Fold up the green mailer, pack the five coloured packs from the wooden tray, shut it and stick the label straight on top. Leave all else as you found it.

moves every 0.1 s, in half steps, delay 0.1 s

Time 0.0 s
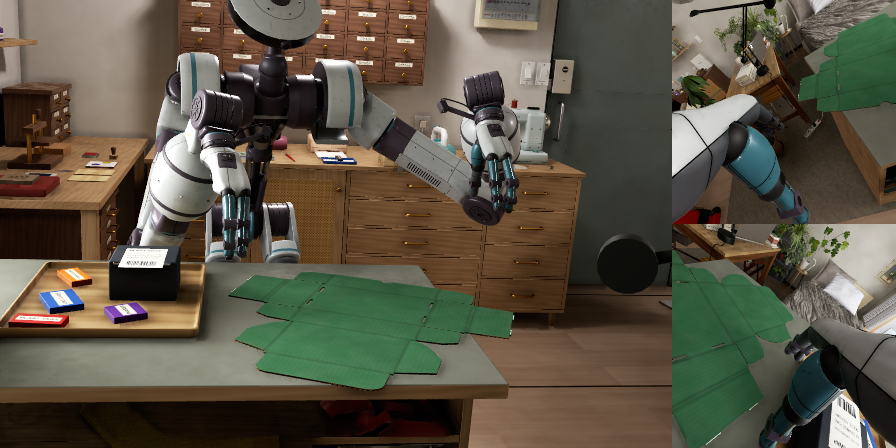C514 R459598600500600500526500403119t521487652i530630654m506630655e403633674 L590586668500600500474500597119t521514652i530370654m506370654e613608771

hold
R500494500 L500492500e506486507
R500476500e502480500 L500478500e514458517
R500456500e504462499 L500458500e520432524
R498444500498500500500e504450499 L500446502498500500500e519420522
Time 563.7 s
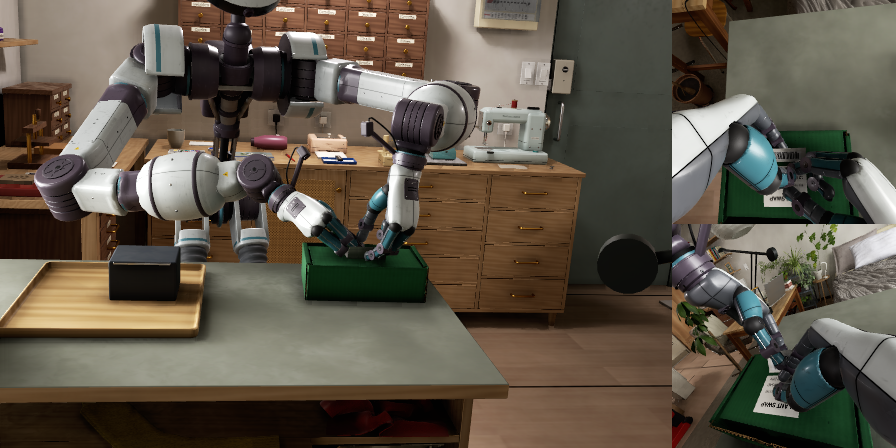C514 R519605619581558510512499401000t524546653i524572654m509554593e360593665 L523600610453579539463442573012t521465653i523419654m509446592e575541717

Rt493496501 L503498493
Rt492496501 L503498493t501500500
L503496493
Rt492496500
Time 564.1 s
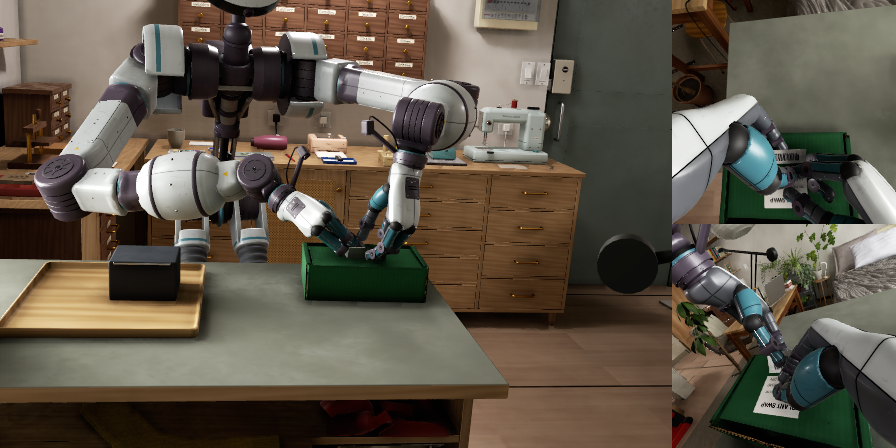C514 R519605619581558510512499401000t524546653i524571655m509554593e360593665 L524599609453579539463442573013t521465653i523419654m509446592e574541717

Rt491495500
Ri500501500
Rt491495500
Rt490494500
L502502498
Rt489494501i499501500 L503502495
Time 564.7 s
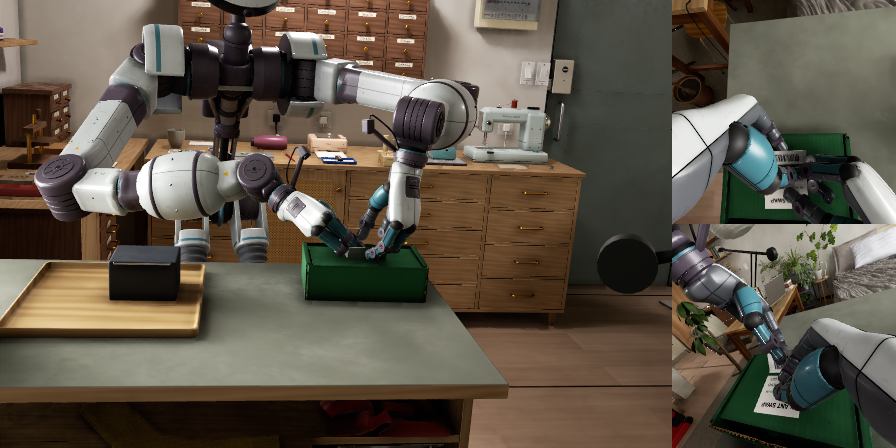C514 R519605619581558510512500401000t523546653i524571655m509554593e360593665 L524599608453579539463442573013t522465653i523419654m509446592e574541717

L503504495
hold
Rt489493501
Rt488493501i500500499
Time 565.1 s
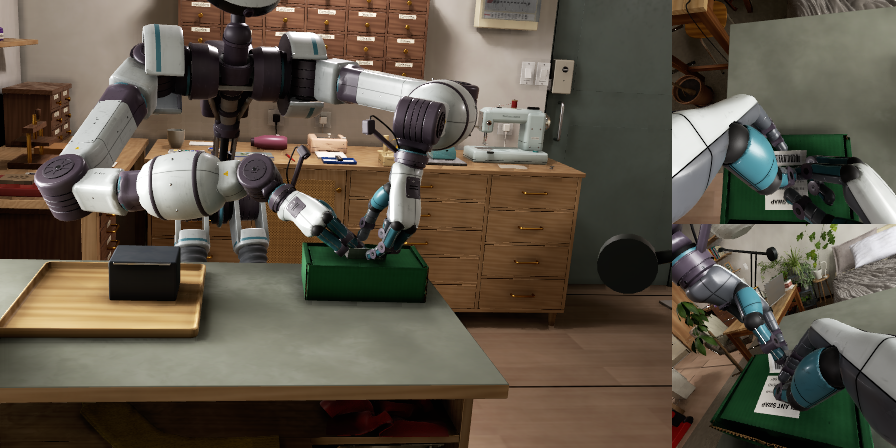C514 R519605619581558510512500401000t523546653i524572655m509554593e360593665 L524599608453579539463442573013t522465653i523419654m509446592e574541716

Ri500499500
Rt488492500 L503500495
Rt487492500 L504496491
Rt487491500 L504494489
L502494489
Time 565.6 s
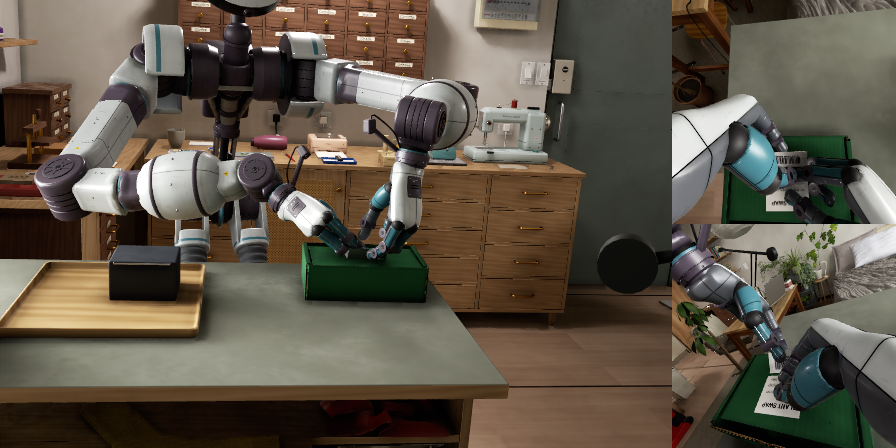C514 R519605619581558510512500401000t522546653i524571655m509554593e360593664 L525598607453579539463442573013t522465653i523419654m509446592e573541716

L502496491
Ri500501500 L502496491
L502498491
Rt486491501
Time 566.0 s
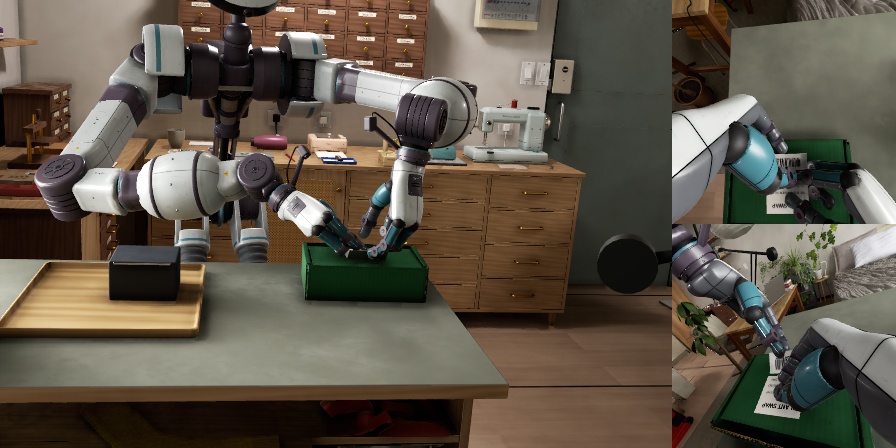C514 R519605619581558510512500401000t522546653i524572655m509554593e360593664 L525597605453579539463442573013t522465653i523419654m509446592e572540714

hold
hold
Rt486486500i499503500 L505496493496502501500t500496500i500502501
Rt486485500 L505490487492502502500t500495500i501503501
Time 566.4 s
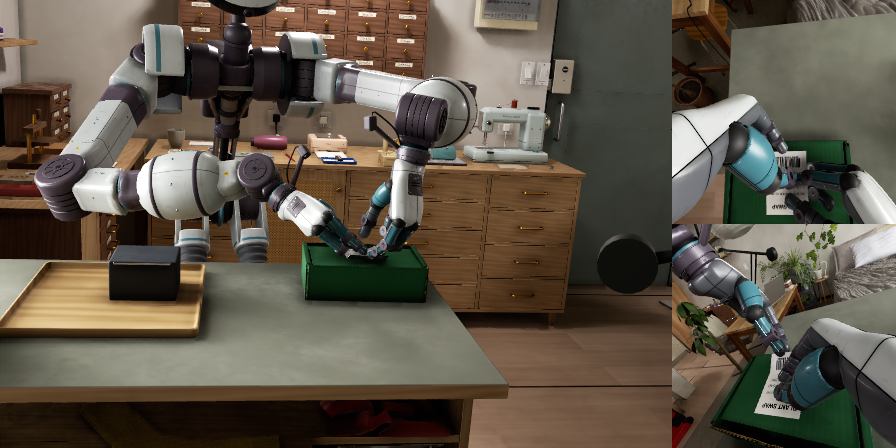C514 R519605619581558510512500401000t522546653i524572655m509554593e360593664 L525597605453579539463443573012t522465653i523419655m509446592e572540714

Rt486484500i500503500 L504488491484504503500t500495500i501504500e519494521
R500516502t486484500 L504490499477508505500t500497499i501505499
R501508504499500504500t486484501 L506492509471510506500t500489497i501512497m500500498
R501496504498500509500 L506494511467510507500t500499500i500501500m500500501
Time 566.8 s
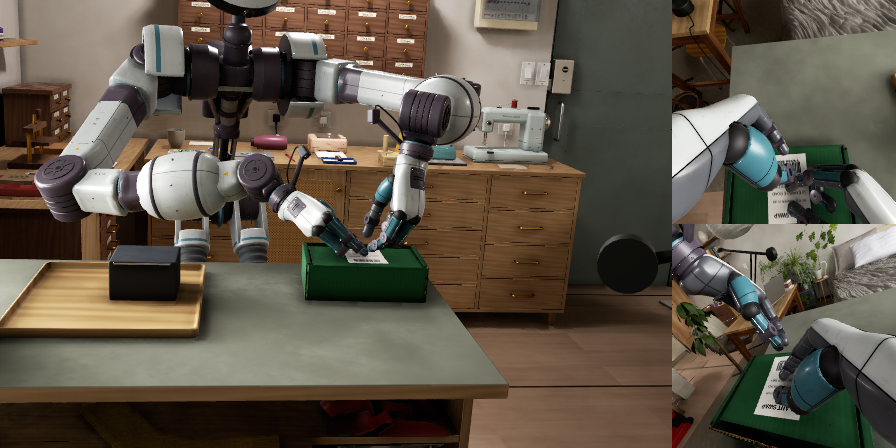C514 R519604619581558510512500401005t521539653i524575655m509554593e360593664 L525595604453583529469453583002t522458652i524426654m509446592e577541720

R497490503498500511500t487488500 L506494511465512508500t500494498i500506498m500500499
R492490500498500511500 L505496513466512505500t499505502i499496502m500500501
R483494497499500515500t495497500e493466485 L501500516466512503500
R477496499497498517500t499502500e488462484 L496510519466512503500i499496501
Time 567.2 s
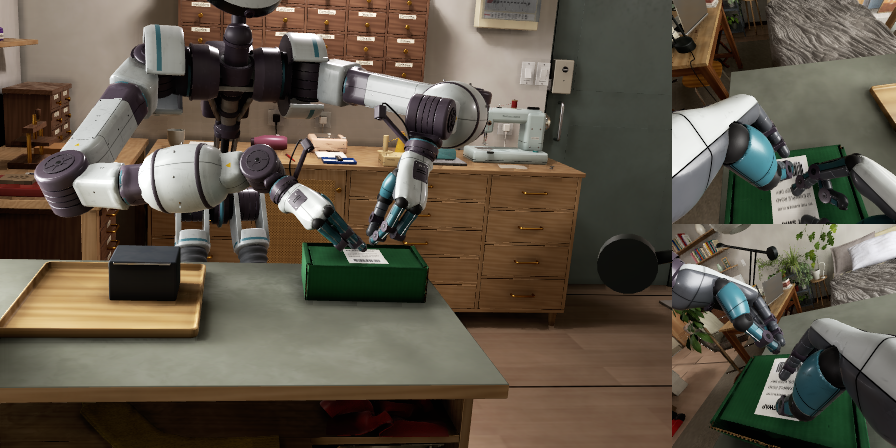C514 R517602619576564509512500401015t511529653i524575655m509554593e360589662 L526594606452587513478474594002t521458653i524426655m509446592e586545733

R479504498497498515500t502505500e490474490 L496516521467512501500t500501500
R488514501498500509500t508509500e495492497 L497522523469512498500
R494520499t509510500 L496520519473510500500
R498522498500500502500t507510499 L495524515482506500500
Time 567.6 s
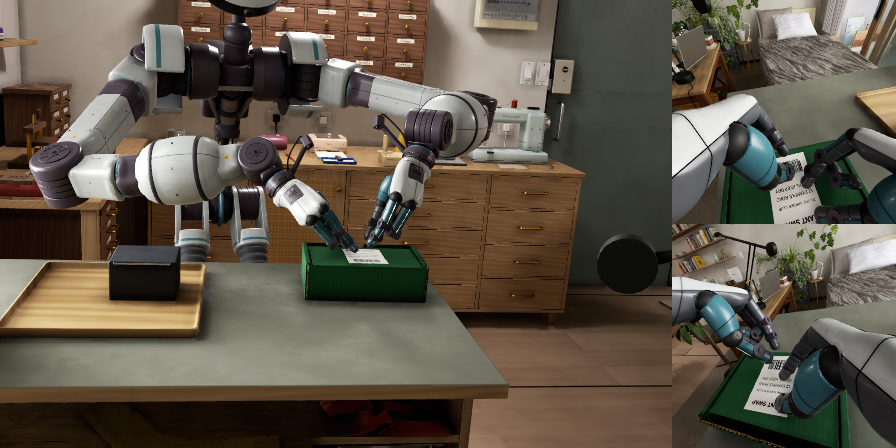C514 R514604620572569508512499401009t519535654i524575655m509554593e359585661 L526597610454589497486496599003t521459653i524425655m509446593e591550744

R501520496t504509499 L497526507490504500500
L500524500
R502512498t498505499i499501500 L500526498
Ri499502500 L499524496
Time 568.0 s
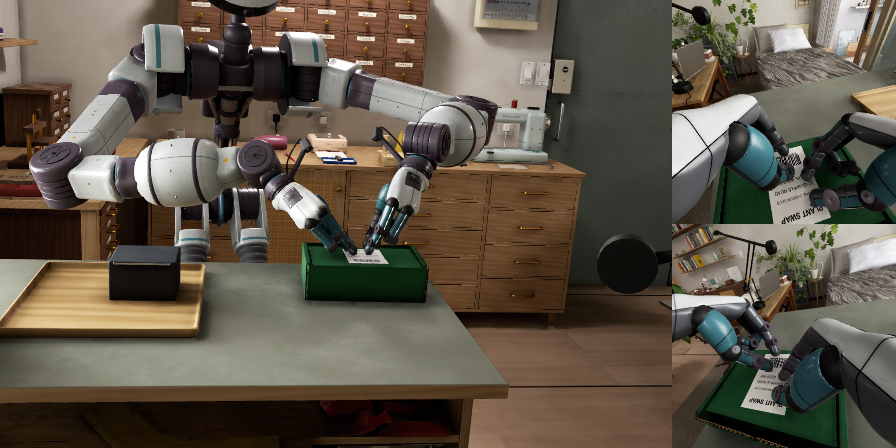C514 R514605619572569509513500401001t524543653i524574655m509554593e359586661 L525602610454588494488500599003t521459653i524425655m509446593e592553746

Rt497502499i499503500 L500524498
Rt497501499 L502522498
Rt496500499i499503501
L500516498
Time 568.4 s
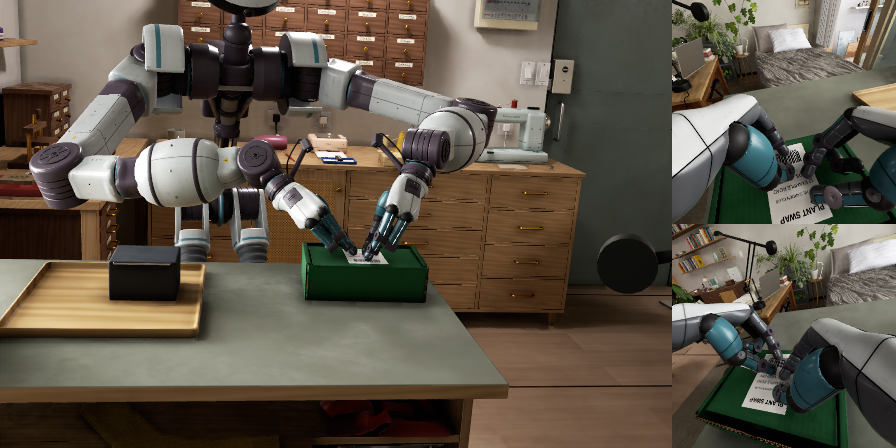C514 R514605620572569509513499401000t523544652i524575654m509554593e359586661 L525604610453588494487501599003t522459653i524425654m509446593e591554746

Rt496498500 L500516498
Rt496497500 Li500499501
hold
Rt495496501
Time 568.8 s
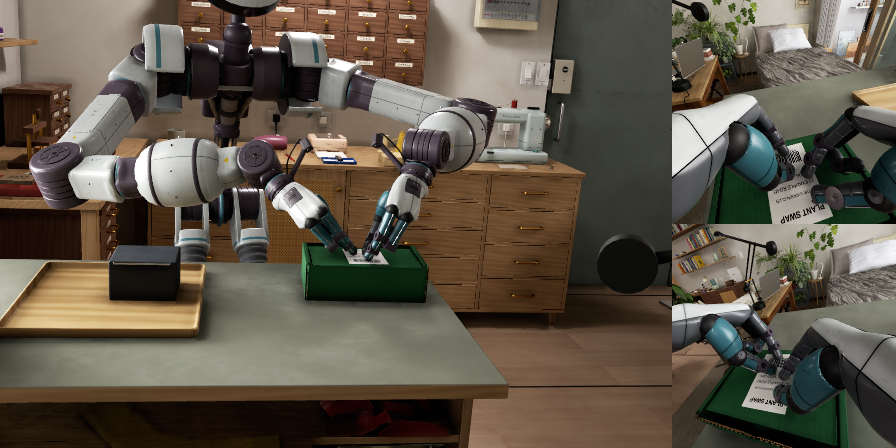C514 R514605620572569508512499401000t523544652i524575655m509554593e359586661 L525604610453588494487500599003t522459653i524425655m509446593e591554746

R502510498t495496501 L500514498t499501501
R501500496t495495501i499503500 L500502502e502492502
R502490491 L502490508i499498500e506488507
R504486472t495495501 L510490528e515488530
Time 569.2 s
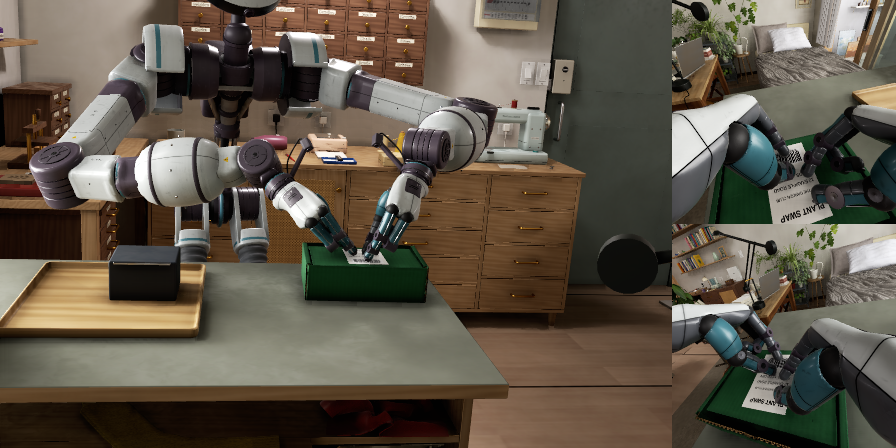C514 R514604619571569509512500401005t520540653i523577655m509554593e359585660 L525603611453588494487500599004t521460654i524424655m509446593e592553747

R507488458t497497501i500499500 L517494550e520492545
R506496454t502501500 L520502553t500500499i500501500e521494551
R506506462t503502500i500498500 L513508542i500501500e514500538
R503516477t503503500 L507516523e507504521
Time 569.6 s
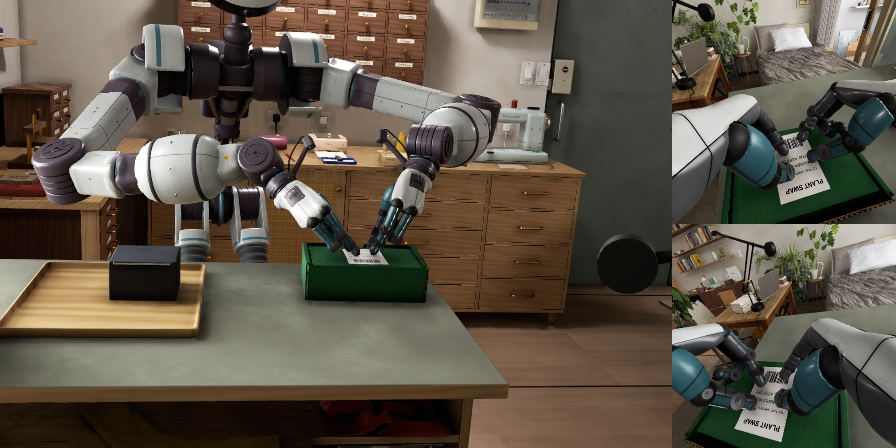C514 R515603611571570509513500401005t519539653i524576655m509554593e361582659 L528603620454588494487500599004t521460653i524424655m509446593e596552756

R500520490t502501500 L504522507e502506508
R500516500t501501500 L500516500e500502500
Lt500499500
hold
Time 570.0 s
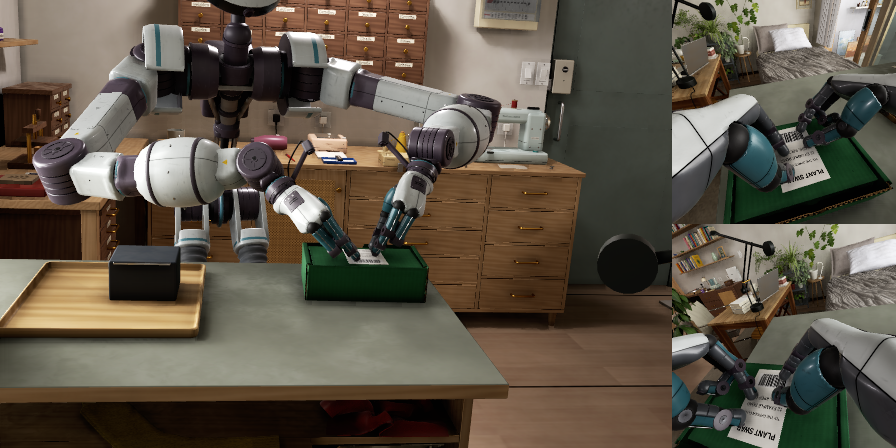C514 R515604610572569509512499401004t523541653i524576655m509554593e361583659 L529604621453588493487501599004t522459653i524425655m509446593e596552757

Rt497500500
hold
R502510500
R500500502t496500499 L500504498
R499488506 L499492494t499500501
R497476513495502503500 L503490475
R495470524489504506500t499500500 L504490454
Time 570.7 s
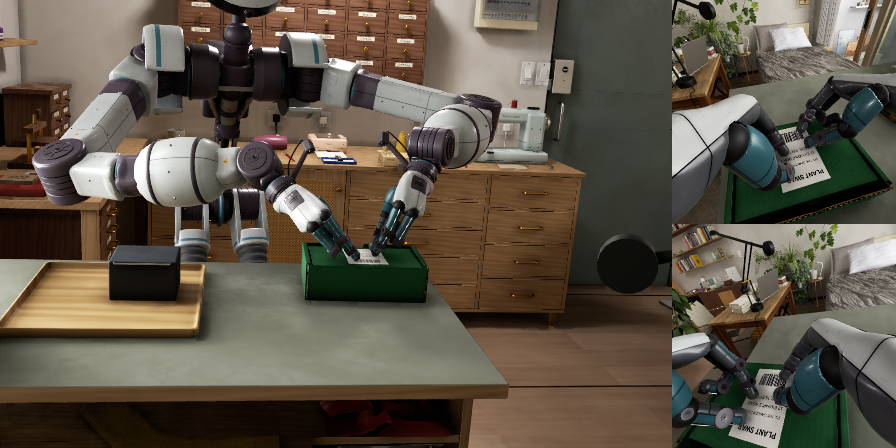C514 R515603610571570509512500401003t520541653i524576655m509554593e361583659 L529603621453588494487500599004t521459653i524425655m509446593e596552755

R494480538484508510500t501500501e502498500 L506500452
R494494548476510511500t502500501e509506502 L506508460t500500499
R495500554472512514500e513512503 L506516478
R498502556471512517500t501500500e523516503 L503518493
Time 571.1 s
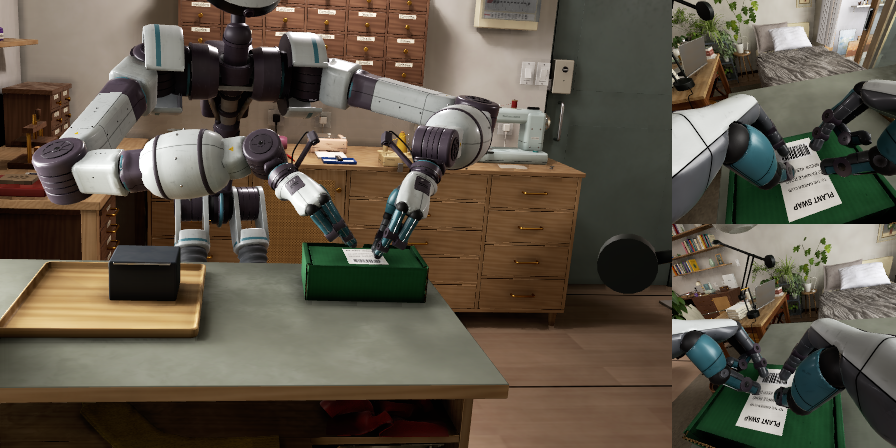C514 R513599617566575494507486401004t521541653i524575655m509554593e362584659 L530604612453588495488500599003t521459653i524425655m509446593e593553749

R500500555471512517500e529514502 L502516500
R497504554470514515500e531514502 Li500499500
R497504552468514515500e535512501
R497504552469514517500e539512500 Lt499499500
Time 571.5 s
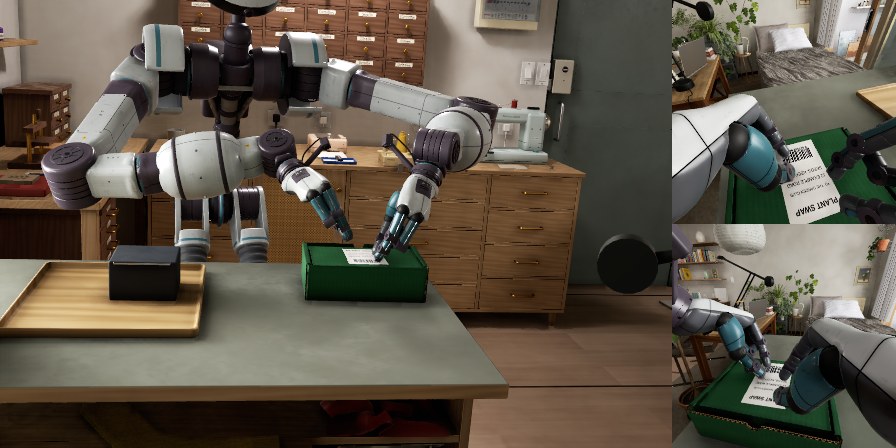C514 R512599628557577473500466406003t521541653i524575655m509554593e368587660 L530604611453588494488500599004t522460653i524426655m509446593e593553748

R497502552471514517500e543510501 Li499498500
R497502554471514517500e547508500
R497504552471512517500e549506500
R498508549471512517500e551508501 L500516500
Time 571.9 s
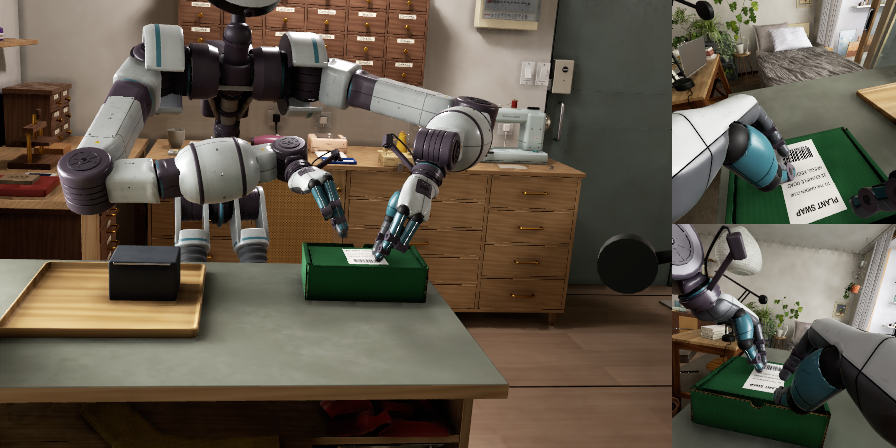C514 R510599638545575451497447415003t521541653i524575655m509554593e376588660 L530604611453588494488500599004t522460653i524425654m509446593e593553748

R499518543474512514500e546510504 Lt499497500i500501500
R501530533480510512500e538514506 Lt500494499i501505499m500500497
R501544514490506508500e521518510 Lt500490497i501509497m500501496
R500552500e504520511 Li501507498
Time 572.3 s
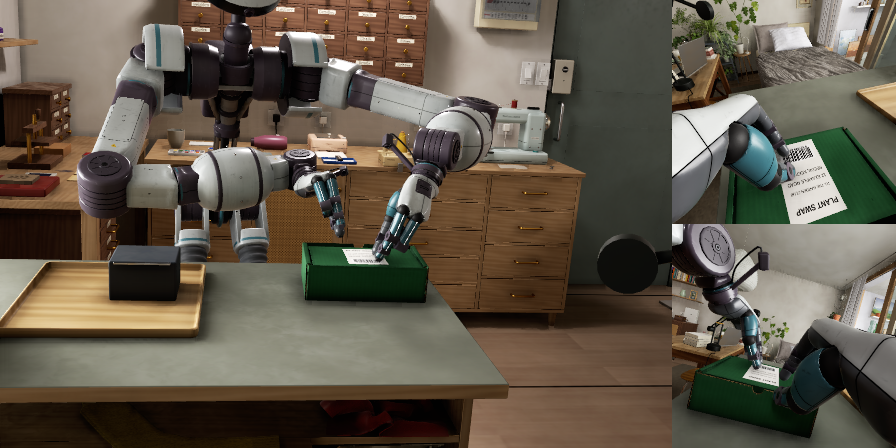C514 R509602646535569437496434425003t521541653i524575655m509554593e383591661 L531604612453588494488500599001t523459653i524428654m509446591e593553748

R501548494e496516509 Lt497501500i499495501m500500503
R500540492500500500500e495512507 Lt496506502i499492503m500500503
R501524496 Lt496508502
Lt496509502i499493502m500499501
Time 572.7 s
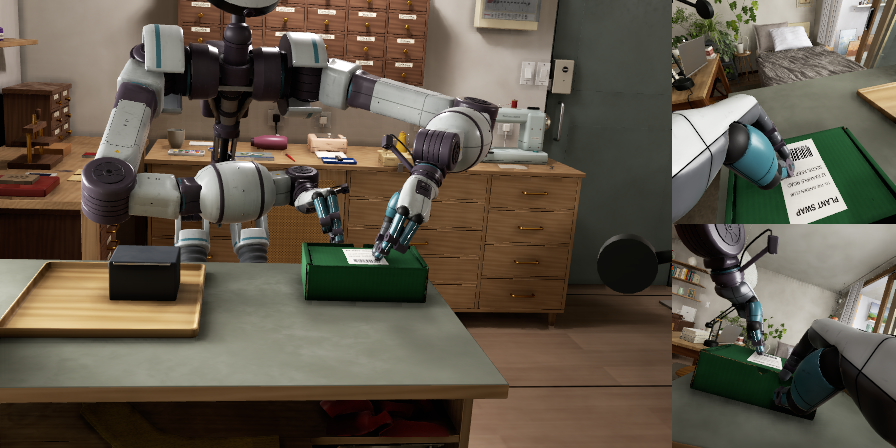C514 R509611645534569436496433426003t521541653i524575655m509554593e382594662 L530604611453588494488500599000t524454652i525429654m509446592e592553748

Lt495509502i498493502
Lt495509502i498492502
L500514502t495509502
Lt495509502i499492502
R501502496
Li499493501
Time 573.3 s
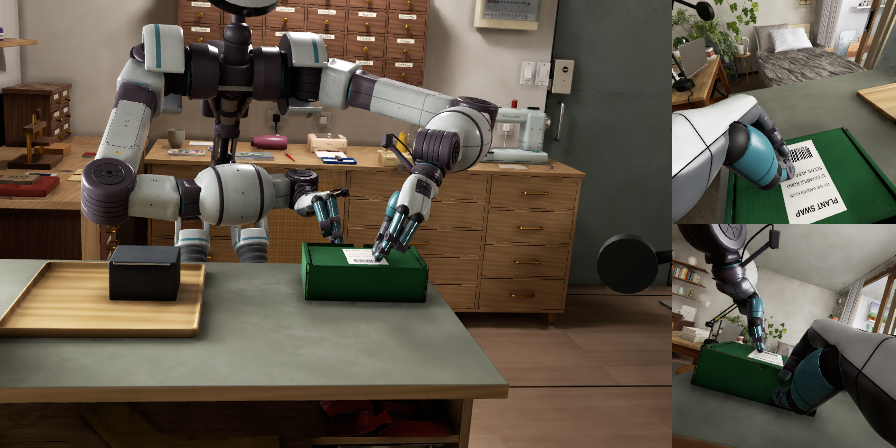C514 R509611645534569436496433426003t521541653i524575655m509554593e382594662 L530604611453588494487500599002t522458653i524426655m509446593e593553748

Lt495508501
R502502498 Li499494501
hold
Lt495507501
L500510500t495511501i499492501
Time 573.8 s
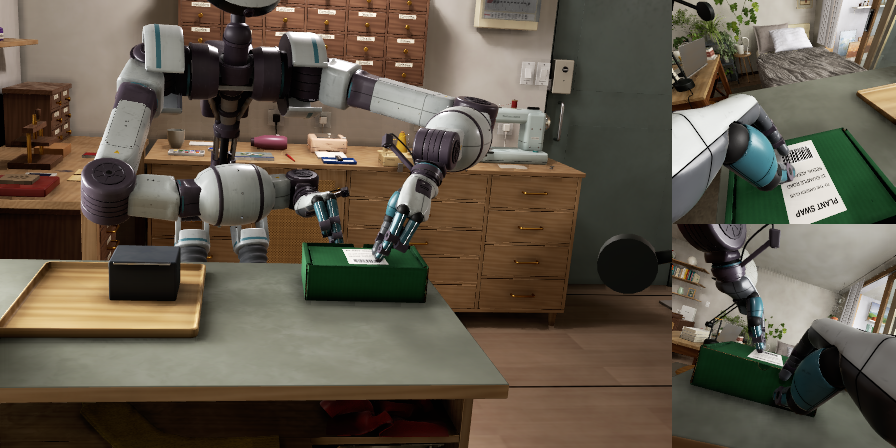C514 R509611645534569436496433426003t521541653i524575655m509554593e382594662 L530604611453588494487500599006t522461654i524423655m509446593e593553748

L500496498t495515500i498488500
L496486493504500501500t496516500i498487500
L493480485511500502500t498511499i499493499
L487482478520500500500t502497499i500503499
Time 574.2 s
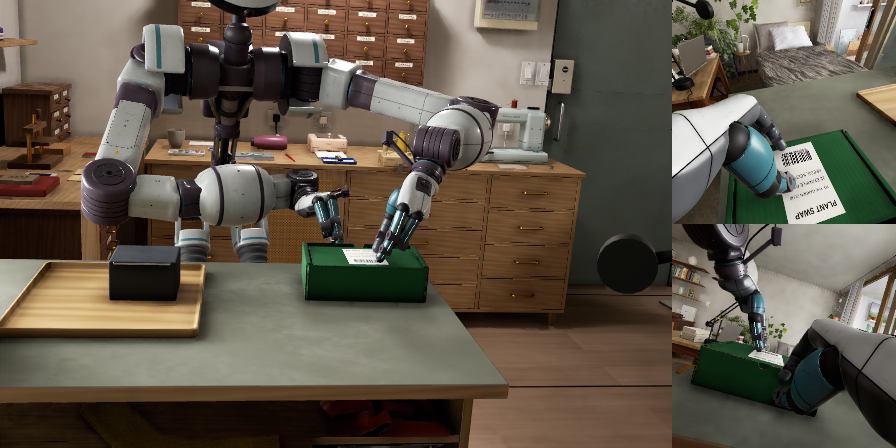C514 R509612645534569436496433426003t521541653i524575655m509554593e382594662 L530601610453588497487497599028t517476654i522410655m509446593e592552746

Ri500501500 L482490471529500500500t504492500i501506500
L478496466533500503500t504491500e460478419
L476498464535502503500i500503500e453476414
L476498464537502502500
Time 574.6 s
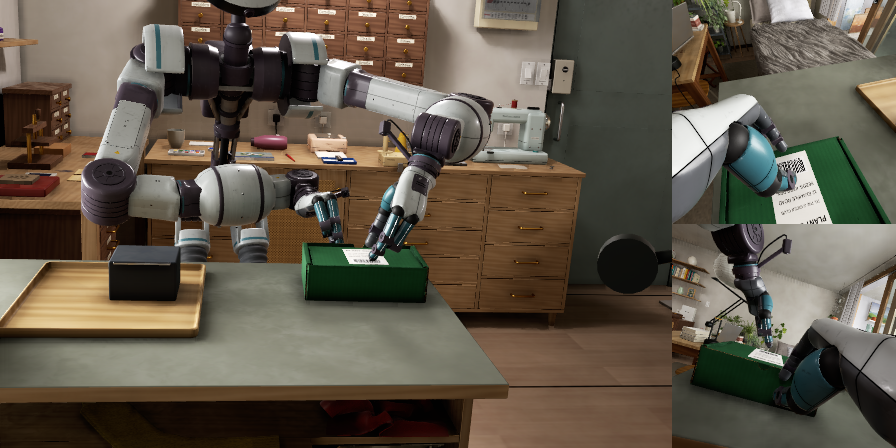C514 R509612644534569436496433426003t521541653i524575655m509554593e382594662 L525600604451586517488475596017t521468653i523416655m509446593e584548731

L476498466537500500500
L476500466537500500500
L477502468535502501500
R502500498 L480510474529502500500
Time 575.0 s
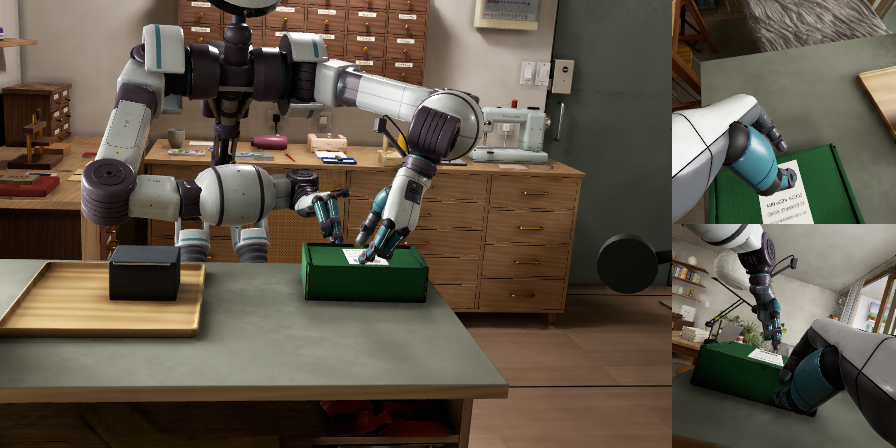C514 R509612645534569436496433426003t521541653i524575655m509554593e382594662 L520599599450577538490450586016t521467653i523416655m509446593e570546713

R501500494 L486520485518500500500
Ri499502501 L493530497510500500500
R502500498 L501532504
L502526510
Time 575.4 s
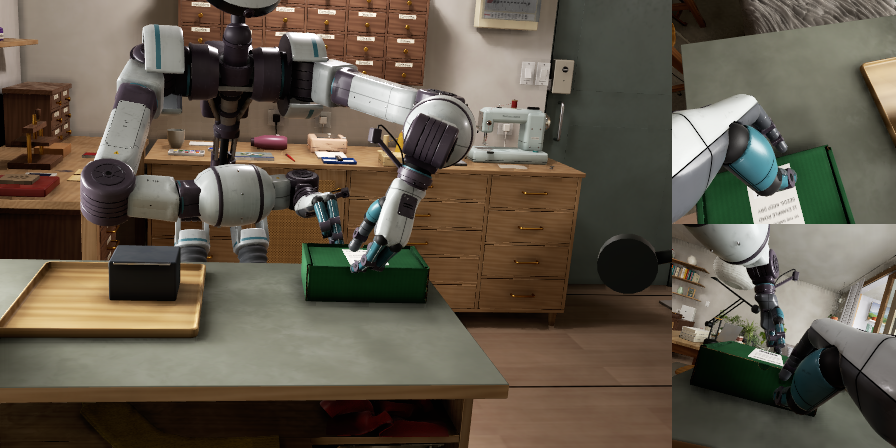C514 R509611644534569436496433426004t521541653i524576655m509554593e382594662 L518604597449573546490442581016t521467653i523416655m509446593e564547707

L501516512e513498514
L497506515e513498512
L497500513e513496514
L497502515e513502512
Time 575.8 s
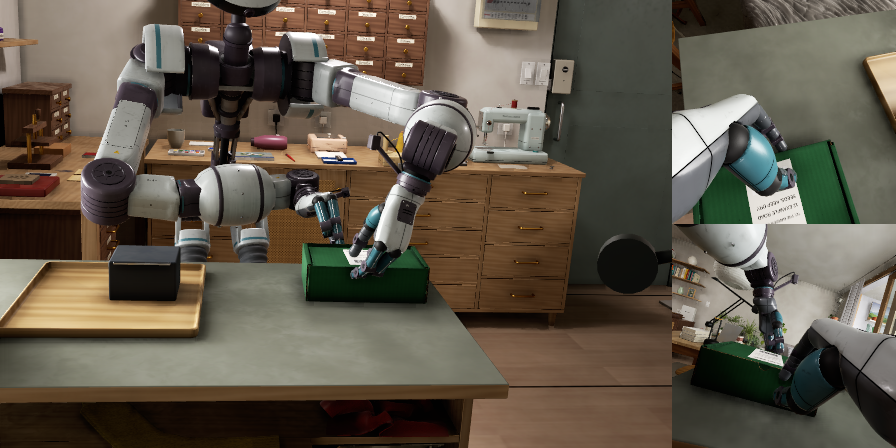C514 R510611644534569436496433426003t521541653i524574655m509554593e382594662 L518606600450574545490443581017t521467653i522414655m509446593e566547709

L497504517
L499504515i500504499
hold
Ri499504501 Li501505499
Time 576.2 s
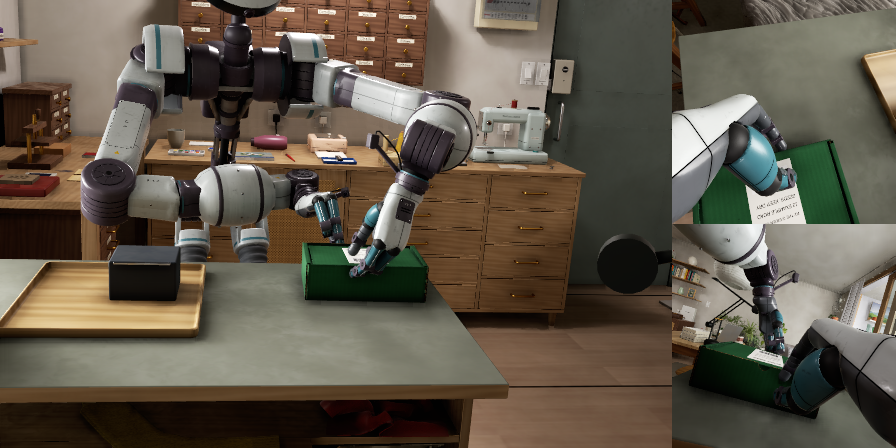C514 R510611644534569436496433426002t521541653i524573655m509554593e382594662 L518606602450574545490443582017t521467653i522414655m509446593e568548711

hold
Ri499505501
Li500505500
R501502496i499506501 L497502505i500506499
L497502507
R501502496
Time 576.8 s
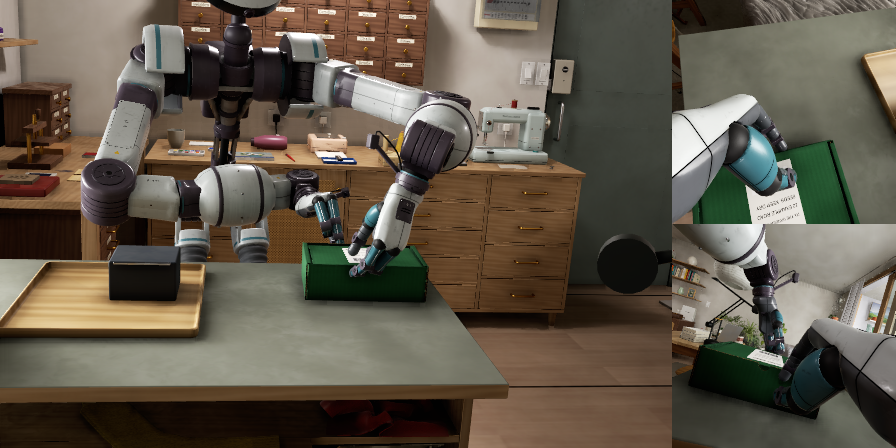C514 R510611644534569436496433426003t521541653i524574655m509554593e382594662 L518606602450574545490443582016t521467653i523416655m509446593e568548711

R501502496i499506501
hold
Li500506499
hold
Ri499506501 Li501506499
R498500502 L500500498t500504500i500502499
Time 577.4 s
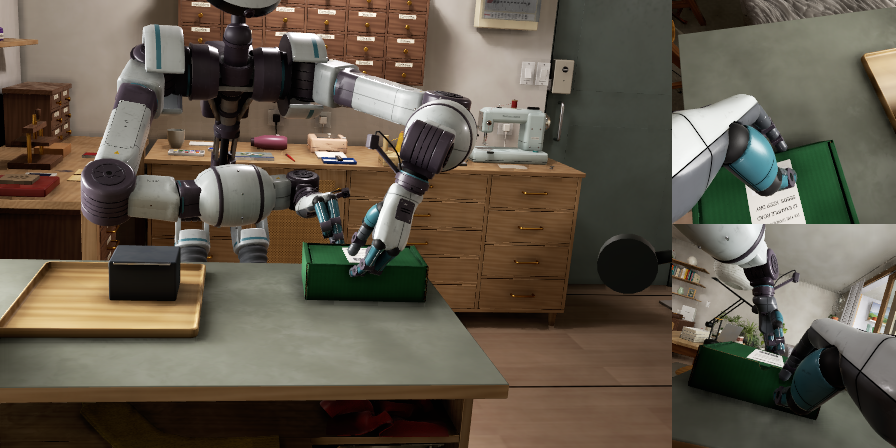C514 R510612643534569436496433426003t521541653i524575655m509554593e382594662 L518606602450574545490443582016t521467653i523416655m509446593e568548711

R497498513 L501498487t500508500i499497499
R494486522i499506501e504496499 L504482481t500510500i499493500
R491470526i500501500e505490495 L506462482i498491500
R483446524i500496499e498480490 L513440495498500498500i499493501
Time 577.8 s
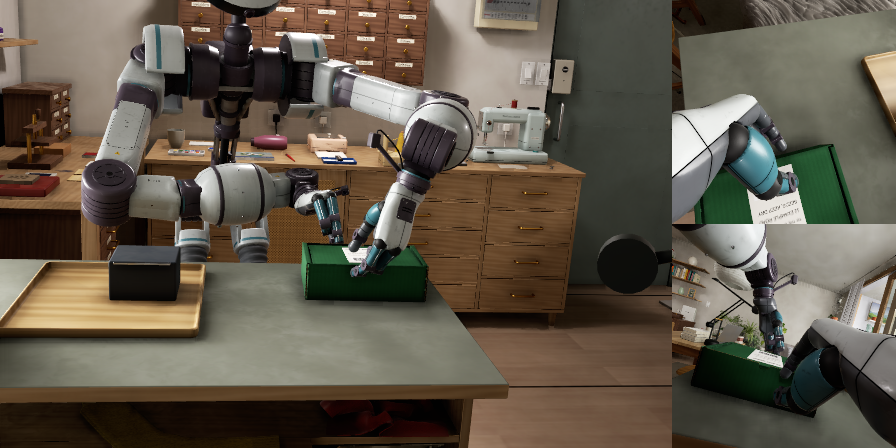C514 R509609647534569436496433426006t521541653i523581656m509554593e383593662 L519602599449573545490443581028t521476653i522411654m509446593e566546709

R474432520504498501500i501495499e487476486 L523426513493500497500
R476436511e483474487 L525432519
R487466505e490486494 L515464513496500501500
R496492501502500500500e500498498 L502492502
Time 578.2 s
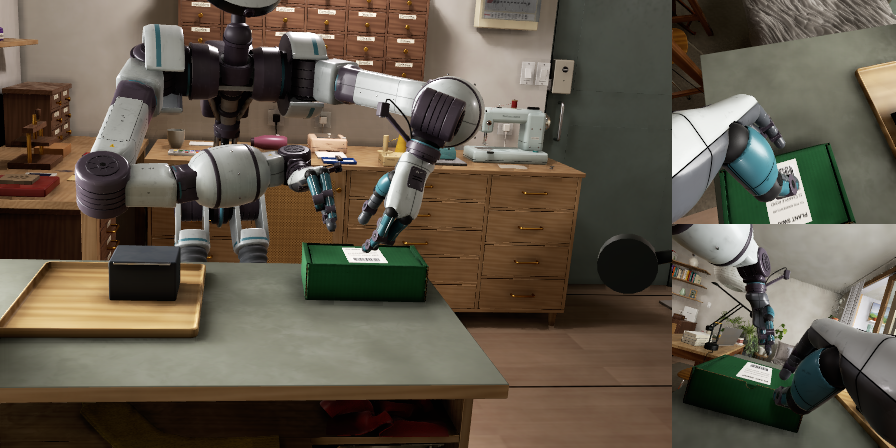C514 R504597650535570438497434425004t521541653i524576655m509554593e380589660 L523590602450576542489446583031t521477653i521407655m509446593e571540713

Re502502500
hold
hold
hold
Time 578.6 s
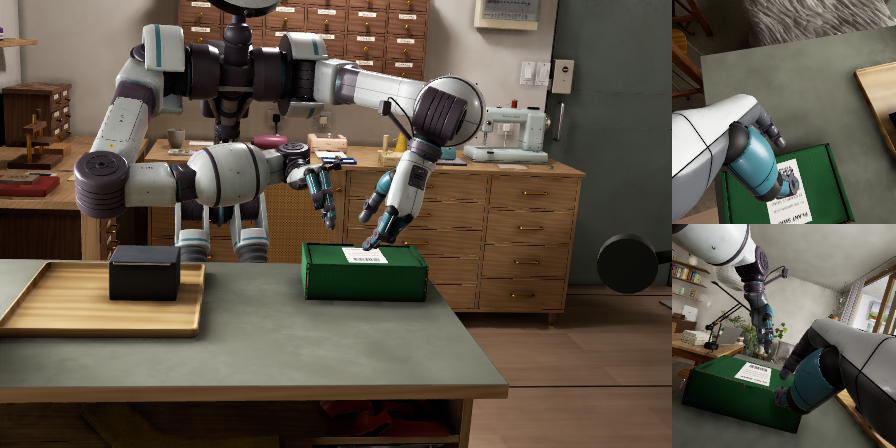C514 R504598650535570438497435424004t521541653i524576655m509554593e380589660 L523591601450575543490446583031t521477653i521407655m509446593e570541713

R500500502
R500500502 L498500502
R500500502 L499500504
hold
